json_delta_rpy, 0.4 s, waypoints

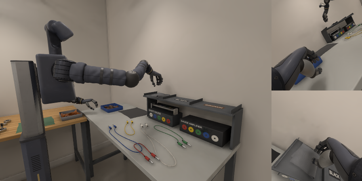R 751 -175 313, 23 0 -97, 97 -2 23, 22, tips 15 28 124, 21 65 125, 4 66 125, -12 66 122, -28 68 109. L 366 319 72, 48 -40 -78, -72 33 -61, 25, tips 15 -27 125, 21 -67 126, 4 -67 126, -13 -67 122, -28 -70 109. Base. Camera -33 -955 432, 58 80 -15, 81 -59 -2

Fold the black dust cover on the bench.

{"right": {"position": {"x": -60.4, "y": 17.8, "z": 6.4}, "rotation": {"roll": 0.1, "pitch": -1.4, "yaw": 1.8}, "thumb": {"thumb_x": 0.3, "thumb_y": -0.6, "thumb_z": -0.5}, "index": {"index_x": 0.0, "index_y": -0.1, "index_z": 0.0}, "middle": {"middle_x": 0.0, "middle_y": 0.1, "middle_z": 0.0}, "ring": {"ring_x": -0.5, "ring_y": 0.7, "ring_z": 0.5}, "little": {"little_x": 0.1, "little_y": 0.1, "little_z": 0.0}}, "left": {"position": {"x": -0.1, "y": 0.1, "z": 0.0}, "grip": 0.27, "thumb": {"thumb_x": -0.2, "thumb_y": 0.3, "thumb_z": 0.0}, "ring": {"ring_x": -0.2, "ring_y": 0.2, "ring_z": -0.6}, "little": {"little_x": 0.1, "little_y": -0.2, "little_z": 0.0}}, "base": {"forward": 0.2, "left": 0.0, "turn_left": 0.0}}
